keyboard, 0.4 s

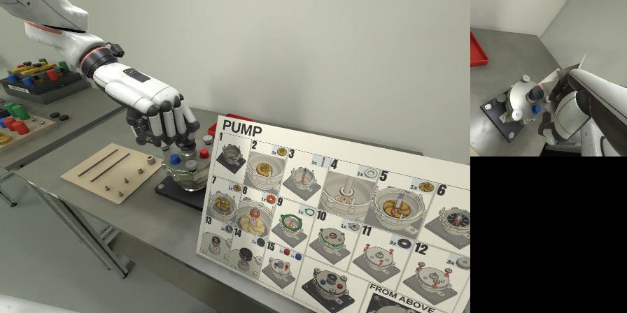R -167 293 401, 3 99 -14, 99 -5 -16, 18, tips 24 39 154, 24 95 156, 9 62 105, -14 57 94, -30 55 84. Camera 1321, -3 63 78, 100 5 0

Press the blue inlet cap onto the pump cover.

> a17 r33 w4 z10 thumb -1 -4 2 index 0 4 1
